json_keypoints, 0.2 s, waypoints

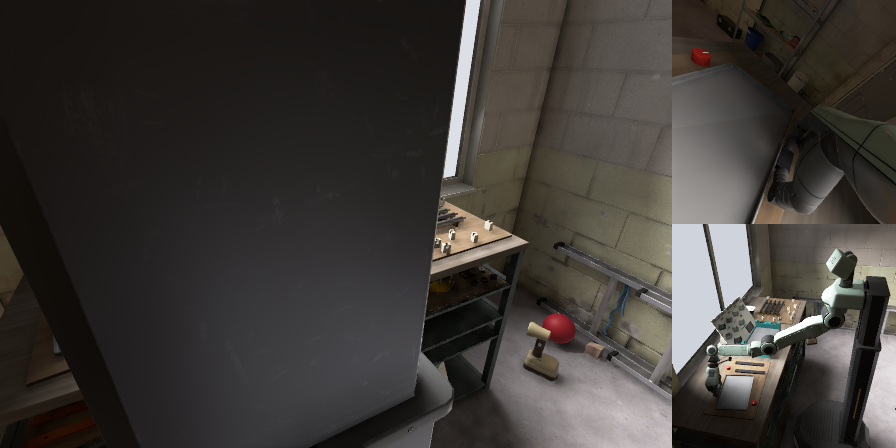R 723 273 14, 0 0 -100, -18 98 0, 16, tips 23 32 129, 24 80 130, 8 54 76, -14 51 68. Base. Camera -314 50 633, 81 -39 -44, -44 -90 -1
{"arm": {"points": [723.1, 272.5, 134.3, 726.6, 255.0, 14.3, 720.0, 290.8, 14.4], "thumb": [22.9, 31.5, 128.6], "index": [23.7, 80.3, 130.3], "middle": [7.7, 53.9, 76.1], "ring": [-13.6, 51.5, 67.9]}, "base": [0.0, 0.0, 0.000]}

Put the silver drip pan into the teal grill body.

{"arm": {"points": [723.3, 272.5, 141.0, 725.4, 261.9, 21.0, 721.5, 282.9, 21.0], "thumb": [24.3, 50.7, 120.2], "index": [27.1, 59.8, 120.2], "middle": [7.7, 53.4, 76.8], "ring": [-13.5, 52.2, 67.7]}}
